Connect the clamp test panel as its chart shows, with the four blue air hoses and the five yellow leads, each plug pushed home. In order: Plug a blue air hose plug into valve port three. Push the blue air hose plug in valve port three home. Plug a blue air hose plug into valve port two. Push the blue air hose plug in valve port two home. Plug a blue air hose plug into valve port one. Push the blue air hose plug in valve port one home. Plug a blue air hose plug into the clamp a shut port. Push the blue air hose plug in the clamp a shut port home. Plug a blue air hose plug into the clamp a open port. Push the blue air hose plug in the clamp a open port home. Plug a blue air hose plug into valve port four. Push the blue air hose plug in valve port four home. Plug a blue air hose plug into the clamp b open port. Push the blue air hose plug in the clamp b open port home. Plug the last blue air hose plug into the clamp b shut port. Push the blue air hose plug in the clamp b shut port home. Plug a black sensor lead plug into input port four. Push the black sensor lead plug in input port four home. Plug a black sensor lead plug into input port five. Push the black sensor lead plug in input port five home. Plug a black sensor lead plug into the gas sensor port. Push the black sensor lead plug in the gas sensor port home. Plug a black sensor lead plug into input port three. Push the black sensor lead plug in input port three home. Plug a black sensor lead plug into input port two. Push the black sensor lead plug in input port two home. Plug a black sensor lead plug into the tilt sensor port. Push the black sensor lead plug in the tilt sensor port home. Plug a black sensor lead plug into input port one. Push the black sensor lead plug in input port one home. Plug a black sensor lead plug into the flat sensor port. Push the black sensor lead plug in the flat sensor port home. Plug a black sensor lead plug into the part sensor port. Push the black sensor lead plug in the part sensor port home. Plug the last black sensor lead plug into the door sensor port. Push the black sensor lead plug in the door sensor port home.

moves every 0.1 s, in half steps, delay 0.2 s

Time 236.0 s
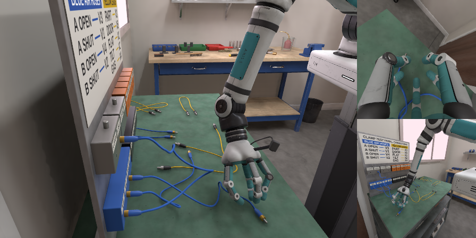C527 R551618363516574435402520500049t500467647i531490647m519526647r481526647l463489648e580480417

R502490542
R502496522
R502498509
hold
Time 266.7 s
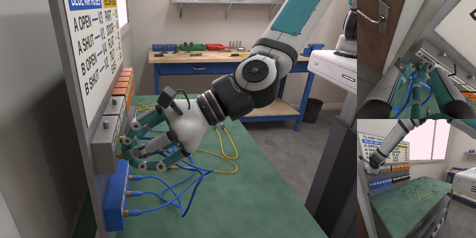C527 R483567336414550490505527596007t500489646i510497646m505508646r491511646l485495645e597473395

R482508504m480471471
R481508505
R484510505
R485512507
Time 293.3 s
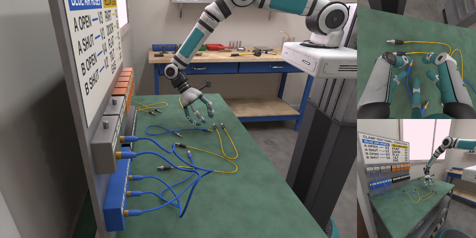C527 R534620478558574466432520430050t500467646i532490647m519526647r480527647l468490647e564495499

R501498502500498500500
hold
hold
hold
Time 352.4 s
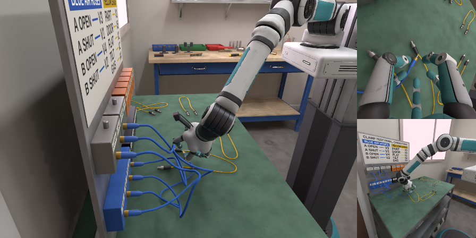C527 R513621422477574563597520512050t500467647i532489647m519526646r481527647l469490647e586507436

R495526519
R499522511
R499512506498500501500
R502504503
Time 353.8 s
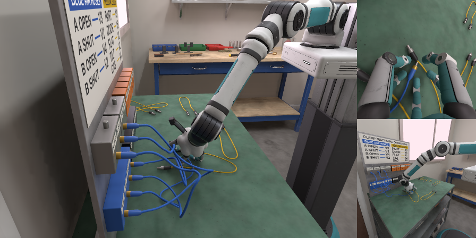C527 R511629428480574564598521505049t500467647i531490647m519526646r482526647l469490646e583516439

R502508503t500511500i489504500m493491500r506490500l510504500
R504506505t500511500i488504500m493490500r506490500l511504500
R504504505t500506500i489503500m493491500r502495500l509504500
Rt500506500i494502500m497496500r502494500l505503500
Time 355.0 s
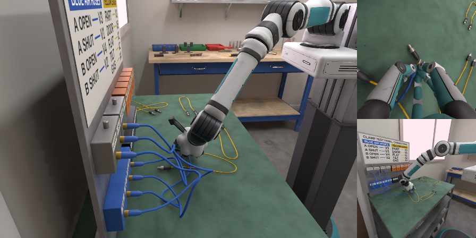C527 R511627429480574564598521506005t500492645i509497644m505507644r496513646l489492646e582514439

R504482502i495502497m498497498r502489495
Rt500498501i502499501m502502502r498496499l501504500
Rr498495499l501505500
R501498502t500498501r498494499l502506499
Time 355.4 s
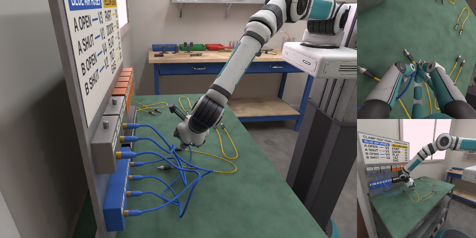C527 R511617429480574564598521506007t500490645i510497645m506508645r495514647l488492647e583505440

Rr498493498l504507498
Rr499491498l505508497
Rl505509497
Rr499490497l506510496
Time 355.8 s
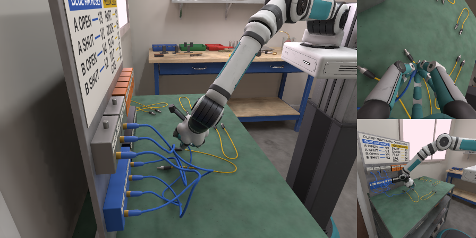C527 R511617429481574564598521506011t500488647i512496646m507510647r493515648l486492648e583505440

Rr499489496
Rr499488495l507511495
R502508503r498487495l507512495
R501528504r498487495l508512494
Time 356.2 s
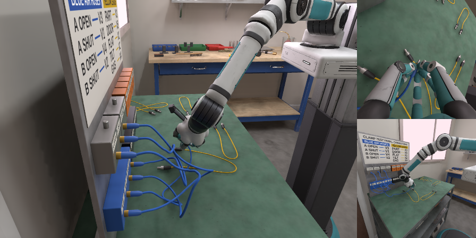C527 R511617429481574564598521506011t500488647i512496646m508510647r493514649l486492649e583505440

R501542504r498486494l508513494
R502544503r498485494l509514493
R502536503
R504528502r498484493l509515492
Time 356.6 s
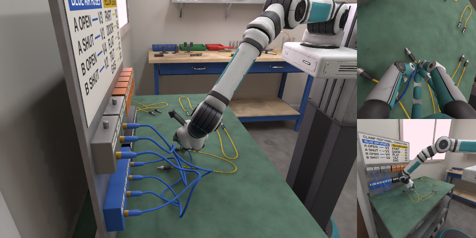C527 R511623429481574564598521505011t500488647i512496646m508510647r494514648l486492648e583510440

R503516500t500497500i503499500m502503500r495487493l506514492
R501506502t500493500i506498500m504505500r492489493l502514492
Rt500490500i509497500m505508500r489493493l497513493
Rt500489500i511497500m506509500r487496494l493511493
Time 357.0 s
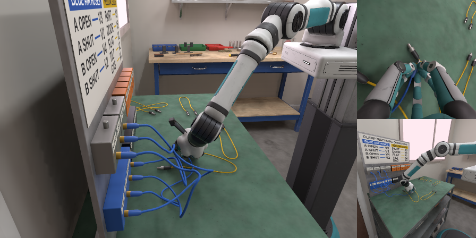C527 R511630429481574564598521505011t500487647i513496646m508510647r494514647l486493648e582517439

Rt500489500i512496500m507510500r486499495l490509494
Rt500489500i512496500m507510500r486502496l488506495
Rt500492500r488503498l489504498
Rr489503500l489503500
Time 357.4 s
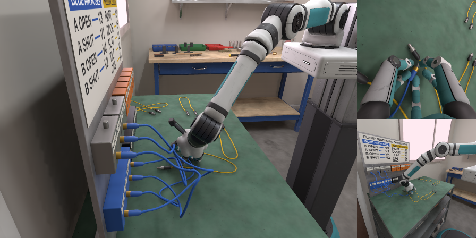C527 R511630429480574564598521506032t500475647i523493646m514519646r484518643l477496643e582517439

Rr490503502l490503502
R504502499m501501500r490503503l491500503
R506498498r490504504l491499504
R506492498r491504504l491498505
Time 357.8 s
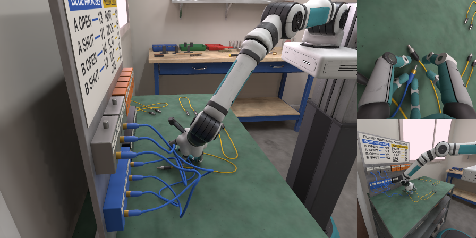C527 R511629429481574564598521505047t500467647i531490646m519526647r479521641l470497641e582516440

R504492499r494506505l493498505
R503494500r496507504l494497504
Rr498507504l496496504
Rr499507503l497496503
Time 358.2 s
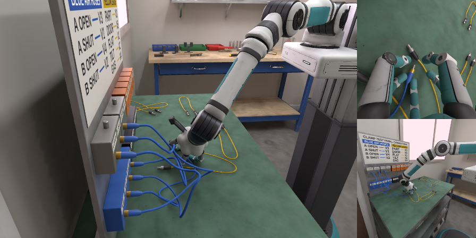C527 R511628429481574564598521506051t500467647i532490646m519527647r474522644l466496645e582515439

Rr500506503l497498503
Rr501506502l498498501
Rr500504502l499497501
Rr501504501
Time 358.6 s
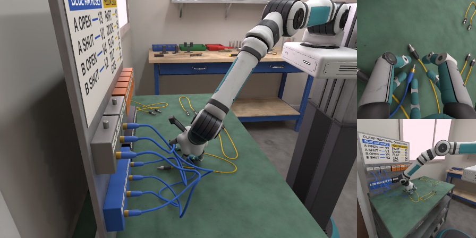C527 R511628429480574564598521506052t500467647i532490646m519527647r475525647l465494648e582514439

Rr502504501l500496501
Rl501496500
Rr502503500l501496500
Rr502502500l501497499
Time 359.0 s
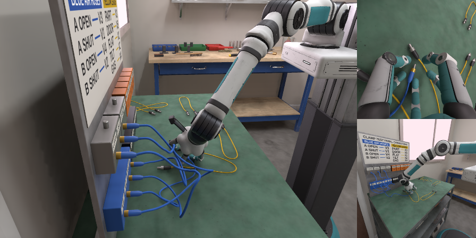C527 R511628428481574564598521505052t500467647i532490646m519527647r477527648l465492648e582514439

Rl502500499
Rr501501500l502502499
Rr501500499
Rr500498499
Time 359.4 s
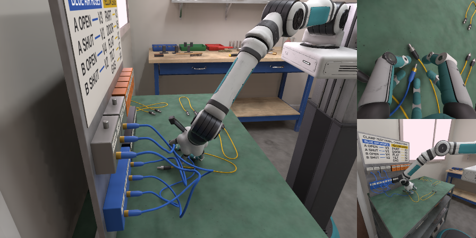C527 R511628429481574564598521505051t500467647i532490646m519527647r480529648l467488647e582515439

hold
Rr500498500
hold
Rr500499500
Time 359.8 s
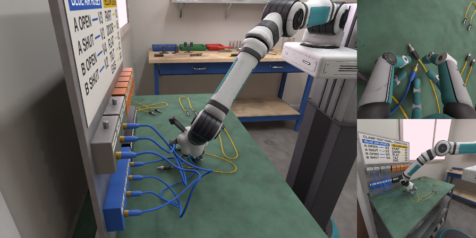C527 R511628429481574564598521506051t500467647i532490646m519527647r481528647l468490647e582515439

R501492502
R503486500500496500500
R506490495500484500500
R508498491500474500500
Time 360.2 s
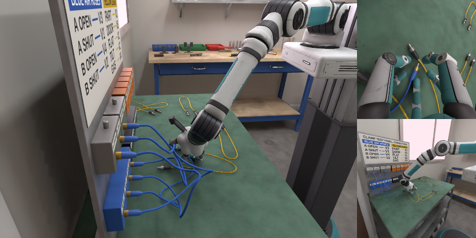C527 R511628429481574564598521506050t500467647i532490646m519527647r481527647l468490647e582514439

R505502493500480500500
R500504500
R500502503
R502500503
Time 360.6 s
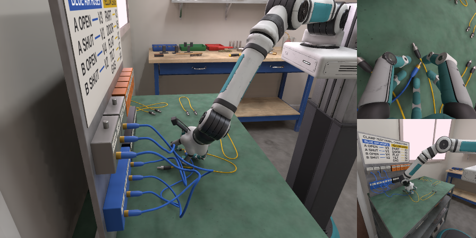C527 R512627427472574561596521519050t500467647i532490646m519527647r480527647l468490647e584509438

hold
R503498500
hold
hold
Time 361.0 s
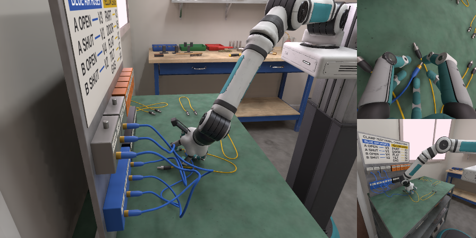C527 R512628427472574561596521519050t500467647i532490646m519527647r480527647l468490647e584510438

hold
R503496508500508500500
R505494513500516500500
R505496516500520500500
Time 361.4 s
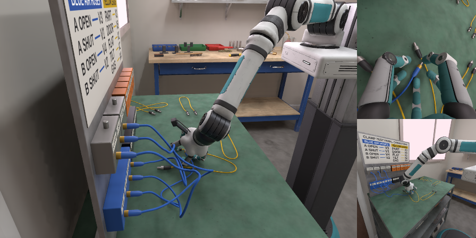C527 R512628427472574561596521519050t500467647i532490646m519527647r480527647l468490647e584510438

R505500516500520500500
hold
R502500503498504501500
hold
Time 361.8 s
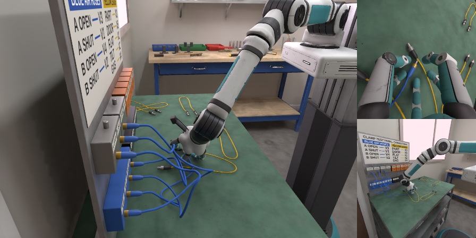C527 R512628430481574564598520506050t500467647i532490646m519527647r480527647l468490647e583513439

R502498503500500500500
hold
hold
hold
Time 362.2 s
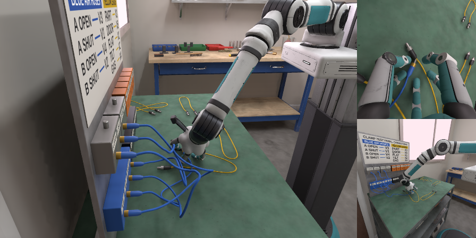C527 R513628430481574564598521504050t500467647i532490646m519527647r480527647l468490647e582513439

hold
R497498505500496500500
R492498509500492500500
R495500509
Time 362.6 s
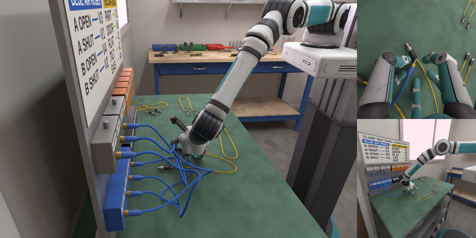C527 R513628430481574564598521504050t500467647i532490646m519527647r480527647l468490647e582513439

R499500506t500502500i499500501m499499500r501498500l502501500
R501504502t500505500i496501500m497496500r503495500l506502500
R501506502t500509500i493502500m495493500r505493500l508503500
R500508503t500511500i490503500m494491500r506491500l510503500
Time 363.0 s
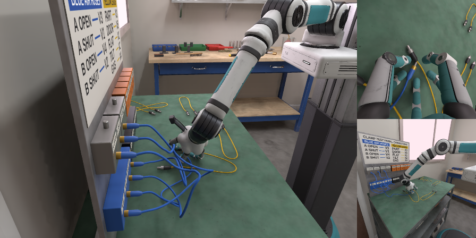C527 R511628431479574564598521508049t500467647i532490646m519527647r481527647l469490647e582513440

R501508504t500511500i489504500m493490500r506490500l511504500
R504508505t500511500i489504500m493490500r506490500l511504500
Rt500505500i488504500m493491500r502495500l504502500
R502502503t500505500i494502500m496495500r497501500l497501500
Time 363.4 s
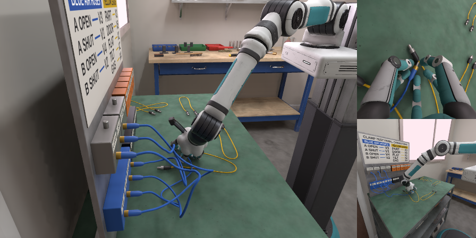C527 R511630431479574564598521508028t500479647i523492647m514518647r488518647l480492647e582515440

Rt500504500i495502499m497497499
R501500504t500507497i493502495m495493495r505490495l510506495
R502498503t500513492i483506488m489485488r511480489l521510489
R502482503t500518487i475508481m485478480r517473481l529513481
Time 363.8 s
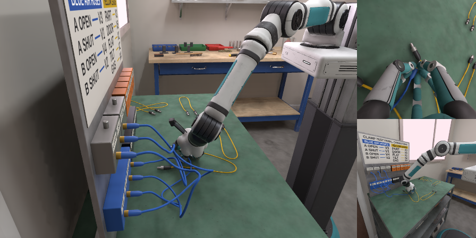C527 R511631431479574564598521508014t500486647i514496647m508511647r491516646l483492646e582515440

R500458500t500515490i479507484m487482484r513475482l525513482
R500434500t500509494i485505490m491488490r509481488l518511488
R503426500t500506496i488504493m494491493r506484491l514510491
R504448502t500504498i492503495m496494496r504487493l511509493
